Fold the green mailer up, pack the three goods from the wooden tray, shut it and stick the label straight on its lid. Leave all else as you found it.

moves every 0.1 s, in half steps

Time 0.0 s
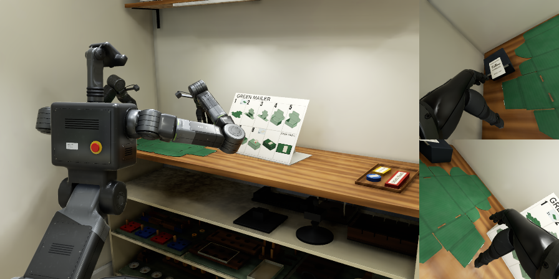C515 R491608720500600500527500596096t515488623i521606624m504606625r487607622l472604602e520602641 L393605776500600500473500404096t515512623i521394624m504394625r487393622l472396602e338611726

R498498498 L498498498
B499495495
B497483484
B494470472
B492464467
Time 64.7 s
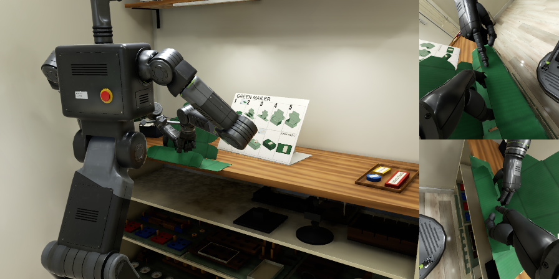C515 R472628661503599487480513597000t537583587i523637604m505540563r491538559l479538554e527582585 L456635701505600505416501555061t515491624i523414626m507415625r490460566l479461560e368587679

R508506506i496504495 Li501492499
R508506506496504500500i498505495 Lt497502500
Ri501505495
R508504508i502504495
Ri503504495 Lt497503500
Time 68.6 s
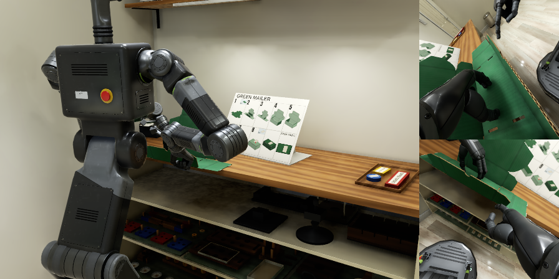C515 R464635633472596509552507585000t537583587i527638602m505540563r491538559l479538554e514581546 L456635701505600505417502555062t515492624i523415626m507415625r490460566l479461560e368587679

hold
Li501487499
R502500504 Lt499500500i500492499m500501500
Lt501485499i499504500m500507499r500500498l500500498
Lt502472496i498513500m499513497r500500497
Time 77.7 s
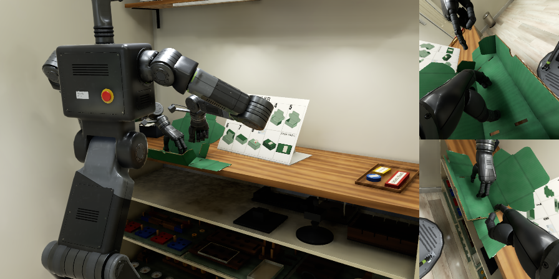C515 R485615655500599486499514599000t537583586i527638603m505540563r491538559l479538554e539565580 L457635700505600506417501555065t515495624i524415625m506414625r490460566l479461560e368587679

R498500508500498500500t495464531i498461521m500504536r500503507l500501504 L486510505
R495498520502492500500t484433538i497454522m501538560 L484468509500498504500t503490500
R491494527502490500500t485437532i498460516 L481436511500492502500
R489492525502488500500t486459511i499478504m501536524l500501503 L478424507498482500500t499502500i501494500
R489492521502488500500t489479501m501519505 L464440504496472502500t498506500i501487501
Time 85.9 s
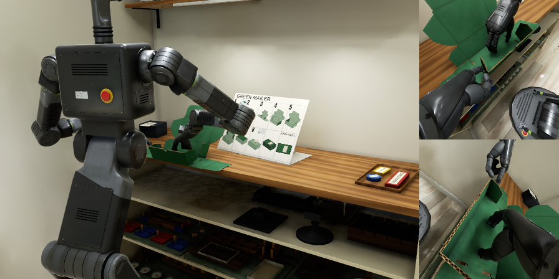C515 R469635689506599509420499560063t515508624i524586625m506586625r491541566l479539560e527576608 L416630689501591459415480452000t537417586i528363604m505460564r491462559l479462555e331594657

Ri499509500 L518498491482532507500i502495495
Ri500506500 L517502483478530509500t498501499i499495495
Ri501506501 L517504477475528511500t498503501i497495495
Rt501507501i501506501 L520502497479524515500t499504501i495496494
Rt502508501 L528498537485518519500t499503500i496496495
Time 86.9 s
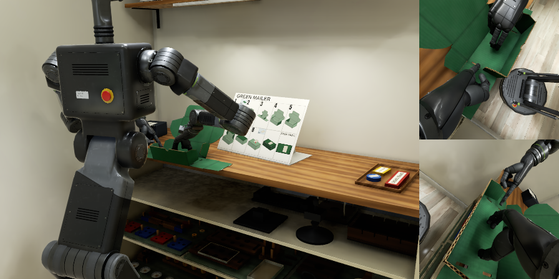C515 R469634689506599509421499561063t515507625i524588625m506582625r490541564l478539558e527576607 L419627703470578445416452477000t531417578i522353593m505460564r491462559l479462555e352585680

Rt501517499i500491500m500498500r500500497l501501497 L471494562515480509500t504500507
Rt501512500i500492501m500503501 L475500561512480503500t503500504
Rt501509500i500494501m500505501r500500497 L484504565508484500500t503500502
Rt501506500i500496500m500505500r500501497l500500498 L502508570502492494500t502500501
Rt501505500r500501498l500501498 L520514577491500486500
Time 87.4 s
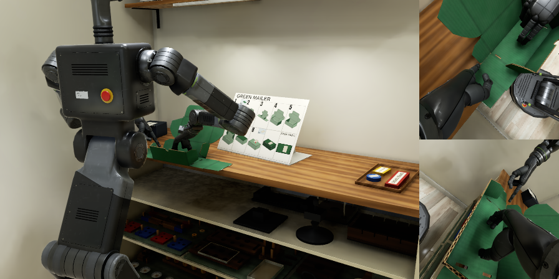C515 R468634689506599509421499561061t514508624i523586625m506581625r490541559l479540554e527576608 L414626720475582448423451460000t536417586i521354594m505460564r491462559l479462555e352581684

Rt501504500i500497500m500502500r500501500l500500499 L541518554489502485500t501500500
Rt501503500m500502500r500500502l500500502 L553520513493500488500
Ri500499501r500500503 L539514476499500490500
Rr500499503l500499503 L502498458505500488500
Rt501503501r500500503 L475488453513502487500
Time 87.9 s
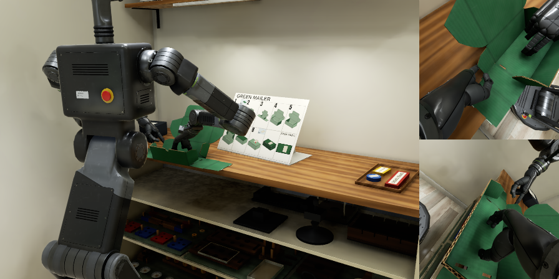C515 R468635689505599509421499561063t514507624i524586625m507584625r490541561l478540555e527576608 L421630723484582445417458462000t537417586i520354593m505460564r491462559l479462555e358582684

Rl501499502 L475486451525506487500
Rr500500502 L490492455531512488500
Rt501502500 L504498462533516488500
Rt501503500l500500501 L512504471534520490500
Rt501504500i500499500 L515506481534522490500
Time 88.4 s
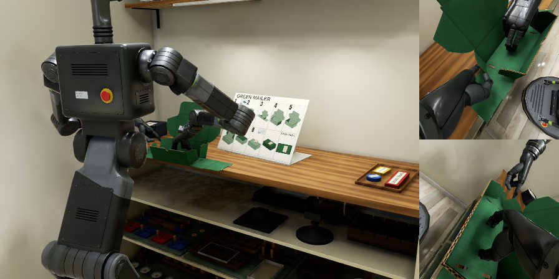C515 R468635689506599509421499561063t514507624i523585625m507584625r490541564l479539558e527576608 L419628714489593466411476462000t537417586i520354593m505460564r491462559l479462555e343588674

Rr500500499l500500499 L517506487532524490500
Rt501503500l500500499 L518508495532524492500
L522508501530526494500
L526508503528528494500
Ri500499501r500500501l500500501 L529508508528530496500
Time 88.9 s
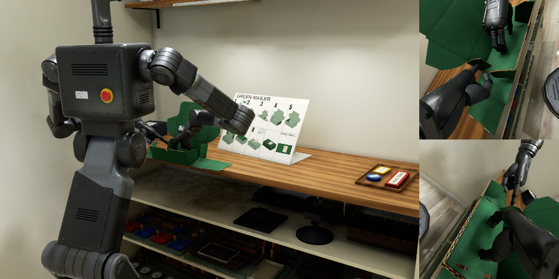C515 R468635689506599509421499561063t514507624i523586625m507584625r490541563l479539557e527576608 L424631713492600498403491479000t537417586i519354594m505460564r491462559l479462555e340589670

Rt501503501 L529508514526532499500
Rt501502501 L531506522526532503500
L531504524526530507500
Rr500500501 L535502524527528513500
L539502524527524517500
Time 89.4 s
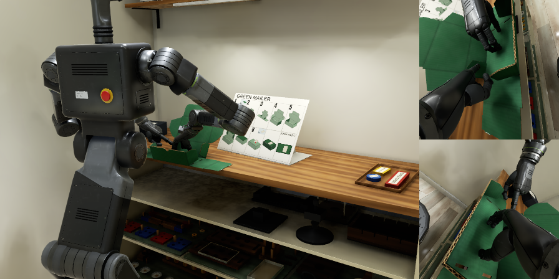C515 R468635689506599509421499561063t514507624i523585625m507584625r490541564l478539558e527576608 L431632719491597523401490503000t537417586i521354594m505460564r491462559l479462555e345588674

L535500518523516515500
L519500511512508507500i499498497
Li499498496
Li498498496
Rt501502500 Li498498496
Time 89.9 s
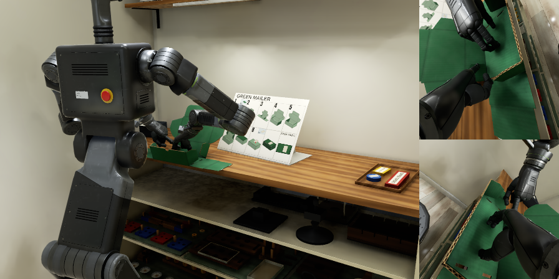C515 R468634689506599509421499561063t514507624i523586625m507584625r490541565l478539558e527576608 L435632721487593534402483510000t537417586i521353593m505460564r491462559l479462555e350588676

hold
Rt501503500r500500499
L502502504i498497495
Rt501502500 L502502506
L504502506i498497495
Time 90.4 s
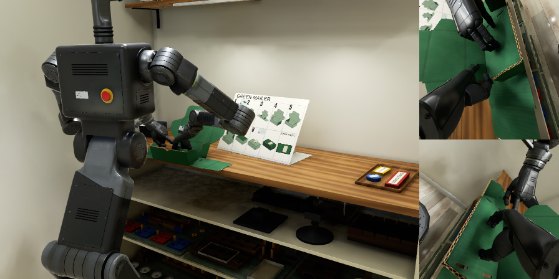C515 R468635689505599510421498561063t514507624i523586625m507584625r490541564l478539558e527576607 L435632721487593534402483509000t537417586i518353592m505460564r491462559l479462555e350588677

Rr500500501
Li498497496
hold
L498500500498500502500i498498496
Rm500501501 L475492483494496508500
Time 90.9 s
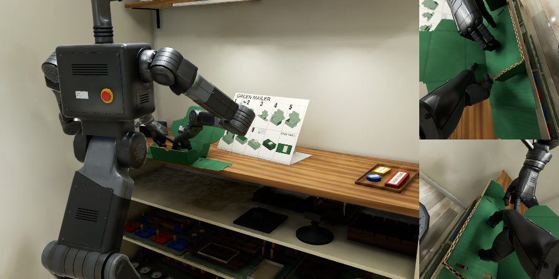C515 R468635689505599510421498561063t514507624i523586625m507584625r490541565l478539558e527576607 L435632722487593534402483509000t537417586i517350588m505460564r491462559l479462555e350587677

L450482463489490515500i499499497
L448472457483480513500i499499497
L464462462480472507500i499499497
L474458467478468501500t498501499
L476458469480468499500t498503501
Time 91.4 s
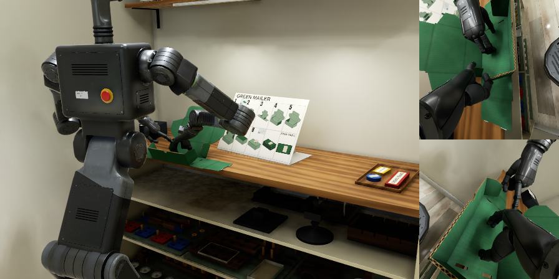C515 R468635689505599510421498561064t514507624i523586625m507585626r490541565l478539558e527576607 L425624711476596518403477495000t537417586i515349583m505460564r491462559l479462555e344587675

L475462475482468493500t498503501
L473468477483468487500t500500499e471510476
L473472477483468485500t501498499e466512468
L473474477485470485500
L483482487489480491500t501499500
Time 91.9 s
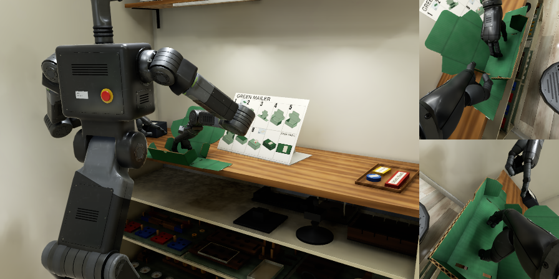C515 R468635689505599510421498561064t514507624i523586625m507585626r490541565l478539558e527576607 L418616704485599498405485471000t536418586i514348583m505460564r491462559l479462555e336589669

L494494496
Lt501500501
hold
hold
Li510504509
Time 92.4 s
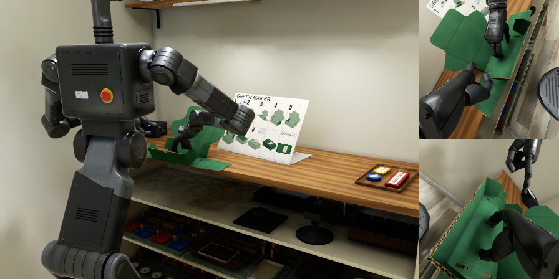C515 R468635689505599510421498561064t513507624i523586625m507585626r490541565l478539558e527576607 L417615703486599495406486468000t537417586i514348583m505460564r491462559l479462555e335589668

Li510503508
Li510504508
Li504508510
Li501510512
hold
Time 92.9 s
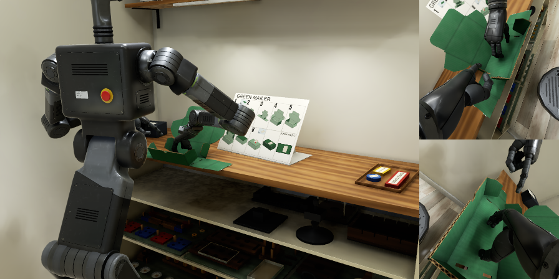C515 R468635689505599510421498561064t513507624i523586625m507585626r490541565l478539558e527576607 L417615703486599495406486468000t537417587i526358598m505460564r491462559l479462555e335589668

hold
hold
hold
L473486527496502502500
L447474553492502504500
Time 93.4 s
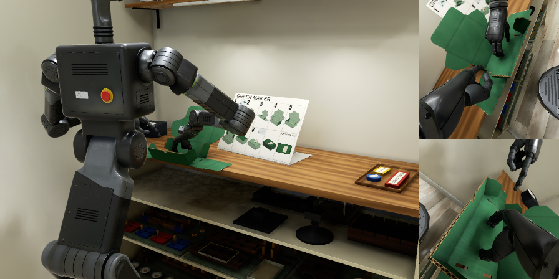C515 R468635689505599510421498561064t513507624i523586625m507585626r490541565l478539558e527576607 L414614706485599494406484469000t537417587i525361602m505460564r491462559l479462555e334588669

L452476583494504506500
L479492597496506508500
L504500608499508512500
L518504609499508512500
L528508609501508512500
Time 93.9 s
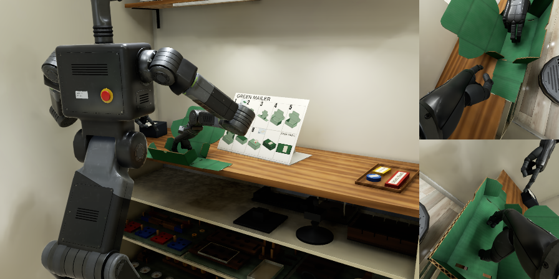C515 R468635689505599510421498561064t513507624i523585625m507585626r490541565l478539558e527576607 L411612730477597492406476475000t537417587i525361602m505460564r491462559l479462555e341580682

L536514604501508510500
L547524596501510510500
L557536589500510508500
L562540577502508506500
L560540565502508504500
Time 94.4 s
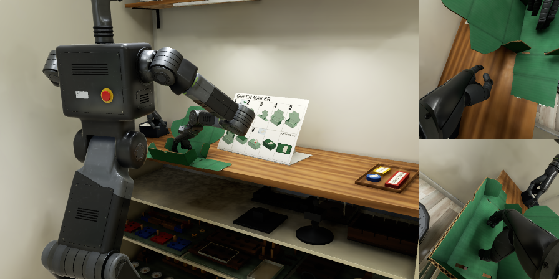C515 R468635689505599510421498561064t514507624i523585625m507585626r490541565l478539558e527576607 L423619752470595493407469483000t537417587i525361602m505460564r491462559l479462555e365570694

L557534551502508504500
L556526535502508502500
L557516519502510502500
L556508499502514504500
L553498483502516504500
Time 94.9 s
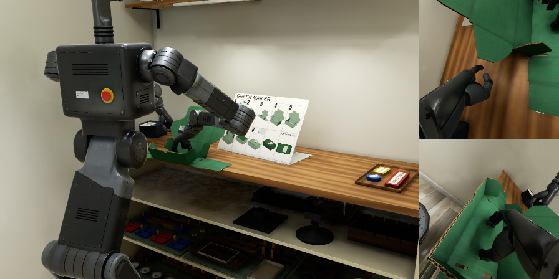C515 R468635689505599509421498561064t514507624i523586625m507585626r490541565l478539558e527576607 L436624757466594496406466492000t537417587i525361602m505460564r491462559l479462555e390555696

L529488476502514500500
L501476476500510496500
L477470477500508494500
L473462473500508492500
L468458468500510492500
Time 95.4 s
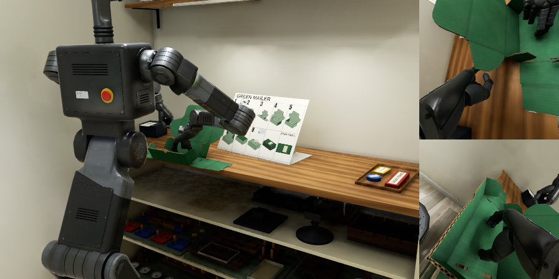C515 R468635689505599509420498561064t514507624i523586625m507585626r490541565l478539558e527576607 L436618752469595500405469499000t537417587i525361602m505460564r491462559l479462555e380564695

L468454466498512492500
L468452468498514492500
L470454470498514492500
L470458468498512492500
L468472462497514490500
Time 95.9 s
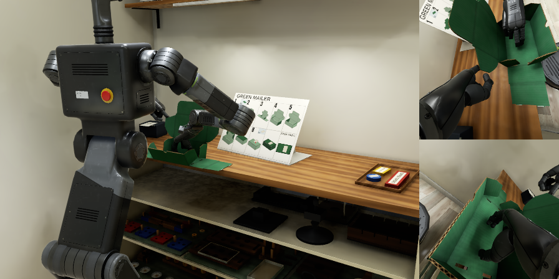C515 R468635689505599509421498561064t514507624i523586625m507585626r490541565l478539558e527576607 L427605742477597503403477511000t537417587i525361602m505460564r491462559l479462555e365569694

L466486456497518488500
L461496454495520488500
L464498458495518490500i501500501
L485498485498506496500
L511500517500494504500i502501502
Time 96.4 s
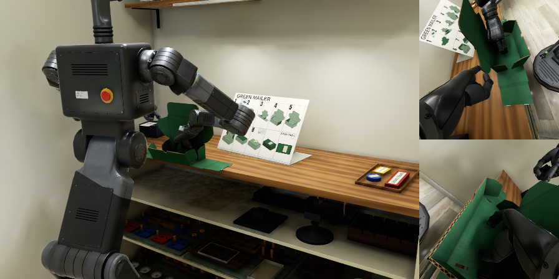C515 R468635689505599510420498561064t514507624i523586625m507585626r490541565l478539558e527576607 L420604733485599504404485523000t537417587i526361602m505460564r491462559l479462555e353575690

L508500540500486506500
L486502541500484504500i500501500
L446506539500482498500i499497497
L420506534500484492500
L433504524500488492500
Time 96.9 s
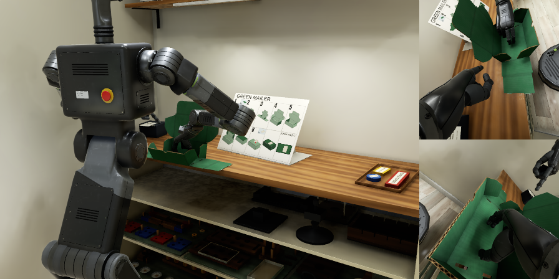C515 R468635689505599509420498561064t514507624i523586625m507585626r490541565l478539558e527576607 L413605742485599502402484510000t537417587i526361603m505460564r491462559l479462555e350573690

hold
L498500504
hold
hold
hold
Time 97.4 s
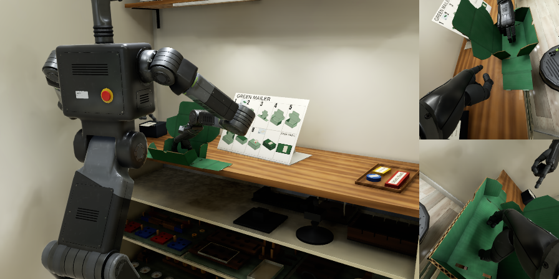C515 R468635689505599510421498561064t514507624i523586625m507585626r490541565l478539558e527576607 L409605744486599501401486507000t537417587i526360601m505460564r491462559l479462555e348573690

L498508460498490498500
L496516418496478496500
L492524392494470494500
L492522392494470494500
L496522388494470492500
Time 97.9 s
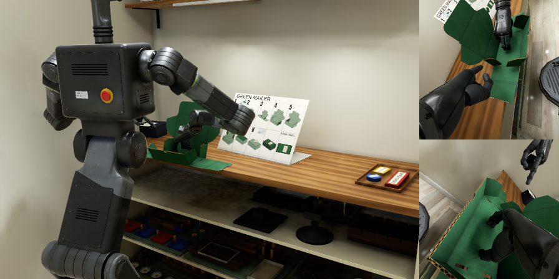C515 R468635689505599510421498561064t513507624i523585625m507585626r490541565l478539558e527576607 L407610722491599496401490488000t537417587i526360601m505460564r491462559l479462555e336582677

L498522392494472492500
L500524390494472494500
L500522392494470494500
L502522392494470494500
L502520394492472494500
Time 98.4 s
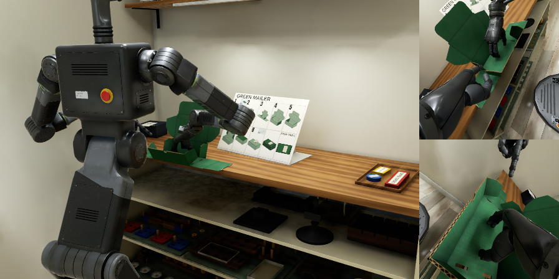C515 R468635689505599510421498561064t513507624i523586625m507585626r490541565l478539558e527576607 L407615693498599490407495463000t537417587i526360601m505460564r491462559l479462555e323590656

L504522394492472494500
L506526396494472492500
L509542407496474492500e488520384
L510556425495478490500
L518560459496486492500
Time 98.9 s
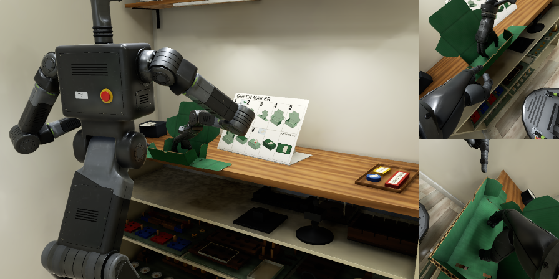C515 R468635689505599510421498561064t513507624i523586625m507585626r490541565l478539558e527576607 L409625670509599486417499444000t537417587i526360601m505460564r491462559l479462555e319594630

L526552493498492496500
L529532522
L528514537
L528502541
L524500535i500499499
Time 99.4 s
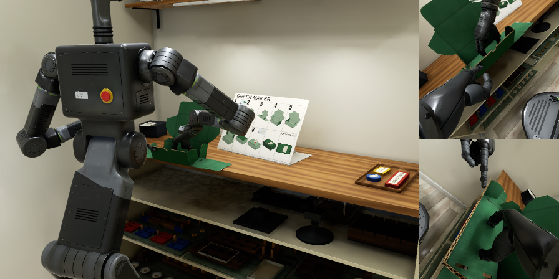C515 R468635689505599510421498561064t513507624i523586625m507585626r490541565l478539558e527576608 L416631674510598486419500442000t537417587i526360602m505460564r491462559l479462555e325598630

L511498513i500496496
L496498492i500496495
L487498481i500496495
L481500481502498500500i500498498
L462506492510496495500i500500499
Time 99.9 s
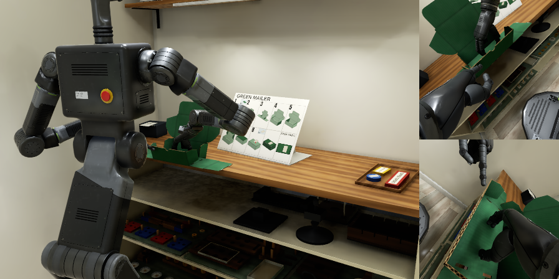C515 R468635689505599510421498561064t513507624i523586625m507585626r490541565l478539558e527576607 L414630673510599486419500441000t537417587i526358599m505460564r491462559l479462555e324597628

L438510505518492491500i500501501
L423512516523490489500i500504504
L427512518523490489500
L453508513516494493500
hold
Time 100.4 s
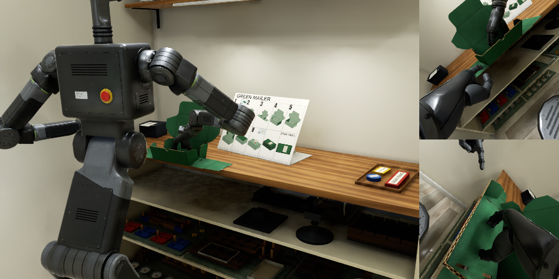C515 R468635689505599510421498561064t513507624i523586625m507585626r490541565l478539558e527576607 L399633676519598503424517437000t537417587i526361603m505460564r491462559l479462555e308585616

hold
hold
L502500502500500500500
L502500502
hold
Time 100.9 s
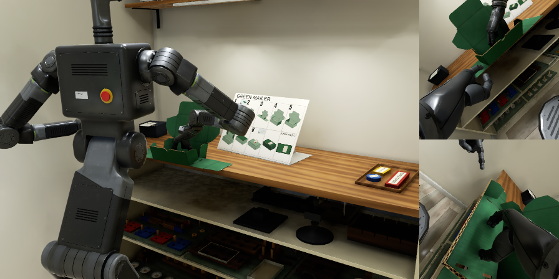C515 R468635689505599510421498561064t513507624i523586625m507585626r490541565l478539558e527576608 L399633676519598504424517438000t537417587i526362603m505460564r491462559l479462555e307585616

L503500516506496496500t495535530i499544522m499495536r500498507l500500503
L504496536519492489500t483567538i498550523m501462560
L503496552529488482500t481568531i498537515m502449554
L503498560535486480500t486556512i499507503m502448526r500499501l500500501
L509520550533488476500t490536501i499493501m500467505r499499500l500500501
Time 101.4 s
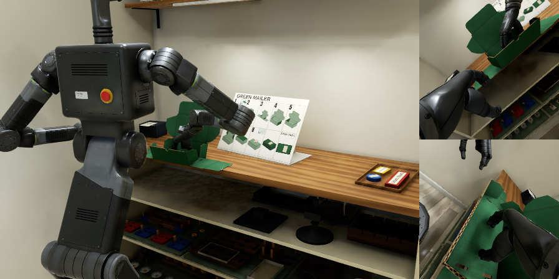C515 R468635689505599510421498561064t513507624i523586625m507585626r490541565l478539558e527576608 L400632687530592526433539437072t520493626i524404625m507410626r491460566l479462558e310586611

L518554529531494472500t495524498i500489499m500479500
L521580513530498470500t496514497l500499501
L522590507530500470500i500495499
L525582511527500473500l500499501
L531564522521500477500t500501500
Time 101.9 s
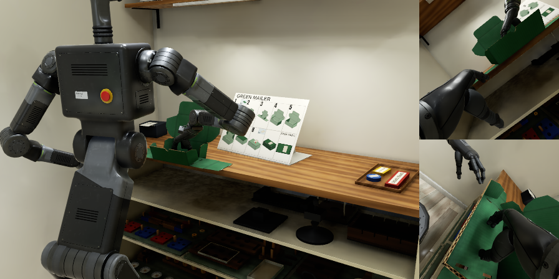C515 R468635689505599510421498561064t513507624i523586625m507585626r490541565l478539558e527576608 L406651691550573547447568450096t515512623i524394624m507394625r490460566l478461559e318593612

L536542536515500485500
L541526546508500492500
L536514540504500496500
L519504523
L506500508
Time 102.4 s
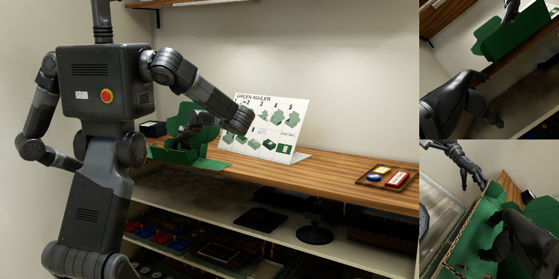C515 R468635689505599510421498561064t513507624i523586625m507585626r490541565l478539558e527576608 L413656699554567551451574454096t515512623i524394624m507394625r490460566l478461559e327599621

hold
Lm499499500
L500496504
L501478510
L499458514498500500500
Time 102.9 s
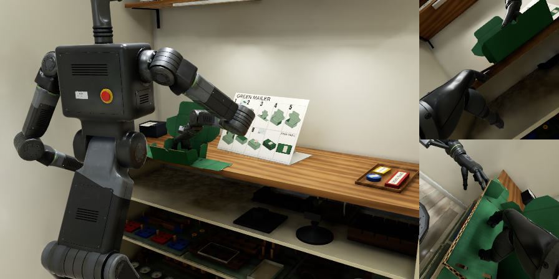C515 R468635689505599510421498561064t513507624i523586625m507585626r490541565l478539558e527576608 L413653700554567551451574454096t515513623i524394624m506394626r490460566l478461559e327599621

L499442512488506503500
L500434508480514505500
L507432510474520509500
L515434515475522511500m500497499
L523436521477524515500
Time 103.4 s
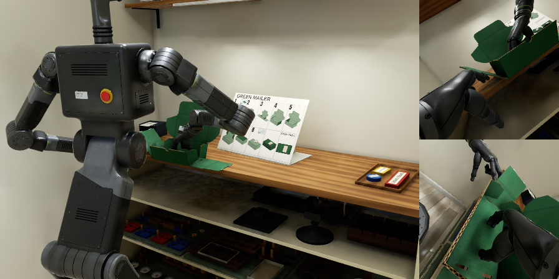C515 R468635689505599510421498561064t513507624i523586625m507585626r490541565l478539558e527576608 L414637701554578531440562450096t515513623i523395625m506393625r490460566l478461559e314591632

L525446521481524515500
L517466515487516511500m501500500
L506486506m500501500
Li501498499
hold
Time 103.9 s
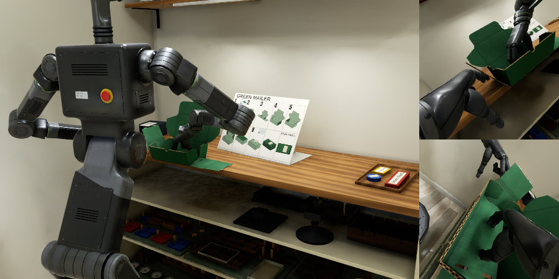C515 R468635689505599510421498561064t513507624i523585625m507585626r490541565l478539558e527576607 L417631703552583520432554451096t515513623i523395625m506393625r490460566l478461559e309583647

Li501497499
Li501497499
hold
L504500504
hold
L504500502i502497499
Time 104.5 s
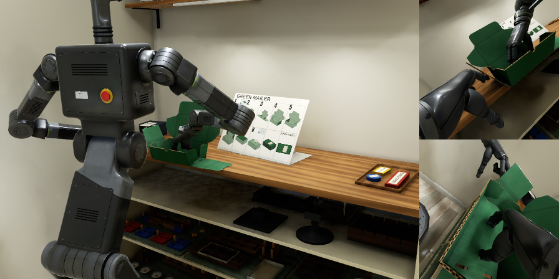C515 R468635689505599510421498561064t513507624i523585625m507585626r490541565l478539558e527576607 L417631703552583520432554451096t515512623i523395625m506393625r490460566l478461559e309583647

hold
hold
L513484511502512502500t500496501i501501500m500503500
L519470521502524504500t500490501i500508501m500509500
L520464529502528506500t500486502i500512501m500513501
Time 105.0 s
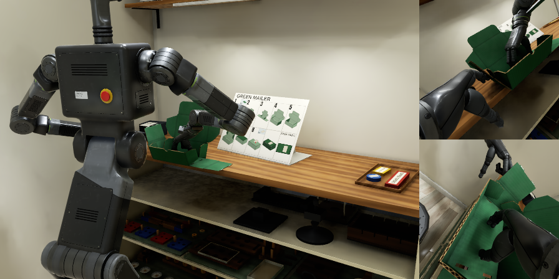C515 R468635689505599510421498561064t513507624i523586625m507585626r490541565l478539558e527576607 L419628704552583517428554457096t515509624i524399625m506397625r490460566l478461559e309578656

L515470527500524506500t500488501i500512500m500513500
L515472521500522506500i500510499m500512500
L515472519500522506500i500503500m500506500
L517472517500524506500t500498498i500504500m500505500
L515476515502526504500t500503499m500501500
